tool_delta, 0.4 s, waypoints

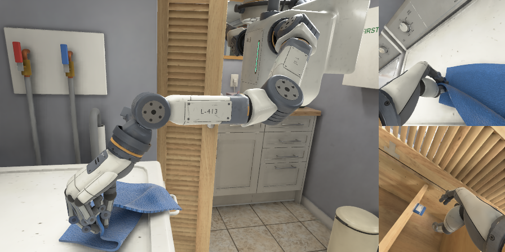R -143 86 1127, -98 12 -16, 16 1 -99, 59, tips 15 10 124, 24 84 126, 6 83 125, -10 40 66, -22 39 59. L -151 279 352, 6 100 2, 90 -6 43, 0, tips 15 -38 126, 25 -51 126, 7 -51 126, -10 -43 56, -22 -42 51. Camera 1256, 1 26 96, 100 -4 0

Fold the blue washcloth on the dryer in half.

R500500500501500500501t500499500i500500500m500500500r500500500l500500500 L506491490498500504500t502483494i497508497m499506497r499500500l501501501
